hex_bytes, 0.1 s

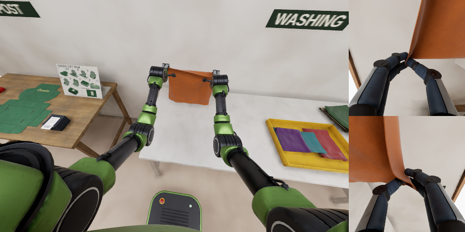R 289 491 764, 20 7 98, 2 -100 7, 0, tips 0 -5 146, 12 4 146, -12 5 148. L -55 469 811, 18 7 98, -2 100 -7, 0, tips 0 5 146, 12 -5 148, -12 -4 148. Base. Head 8 52. Camera 861, 0 79 61, 100 0 0

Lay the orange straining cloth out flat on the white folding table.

7F67E67C7800800800FF880080080080080080080080080080581C7C8800800800FFF800800800800800800800800800800800800800800
